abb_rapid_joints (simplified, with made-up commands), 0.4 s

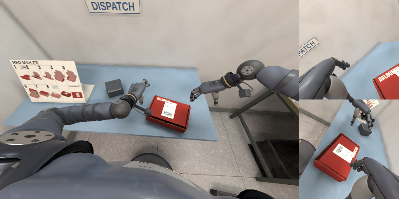R joints 96 54 -105 103 113 -59 -42, 480 -191 996, -7 -15 -99, 10 98 -16, 96, tips 15 -12 123, 21 106 124, 4 106 125, -13 106 121, -27 103 103. L joints 30 49 -61 141 -12 -77 70, 463 134 989, 50 -6 -87, -86 9 -50, 96, tips 15 12 123, 24 -104 125, 6 -106 125, -10 -40 66, -21 -39 59. Torso joints 741. Base. Camera 120 18 1442, 56 14 -82, 24 -97 0
T_ROB_R: MoveAbsJ [96.3,53.9,-105.0,102.6,112.7,-59.5,-42.3], v10, fine, tool0;
T_ROB_R: g_MoveTo 96.0;
T_ROB_R: Set_thumb [14.6,-11.9,123.1];
T_ROB_R: Set_index [20.9,106.1,124.0];
T_ROB_R: Set_middle [4.0,106.5,125.3];
T_ROB_R: Set_ring [-12.5,106.3,121.2];
T_ROB_R: Set_little [-27.4,102.7,103.1];
T_ROB_L: MoveAbsJ [29.8,49.2,-61.0,140.5,-11.8,-77.4,70.5], v10, fine, tool0;
T_ROB_L: g_MoveTo 96.0;
T_ROB_L: Set_thumb [15.0,12.2,123.0];
T_ROB_L: Set_index [24.0,-104.3,124.8];
T_ROB_L: Set_middle [6.4,-106.4,125.3];
T_ROB_L: Set_ring [-9.6,-39.9,65.8];
T_ROB_L: Set_little [-21.5,-39.2,59.5];
Set_torso [741.2];
Set_base [0.0,0.0,0.0];

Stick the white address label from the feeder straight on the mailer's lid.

Stop;
